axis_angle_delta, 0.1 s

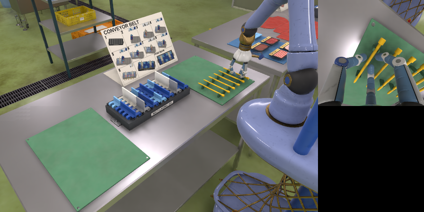R 399 -200 27, 0 0 -100, 1 100 0, 25, tips 0 -20 146, 18 10 146, -18 10 146. Base. Camera -133 914 725, 56 -54 -62, -69 -72 0

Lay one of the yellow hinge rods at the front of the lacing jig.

position: 0.0 0.0 0.0; rotation: -0.61 -0.76 0.23 0.1; gripper: 2.2; thumb: 0.0 0.2 0.0; index: -0.2 -0.1 0.0; middle: 0.2 -0.1 0.0
base: 0.0 0.0 0.0
